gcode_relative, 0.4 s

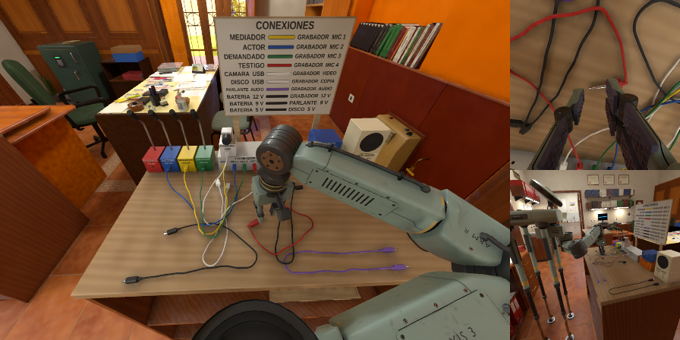R 554 -32 72, 16 5 -99, -29 96 0, 28. Base. Head 0 41. Camera 240 0 505, 75 0 -66, 0 -100 0

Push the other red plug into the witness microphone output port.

G91 G1 X7.6 Y-0.2 Z0.7 A0.5 B-1.8 C0.9 S27.6
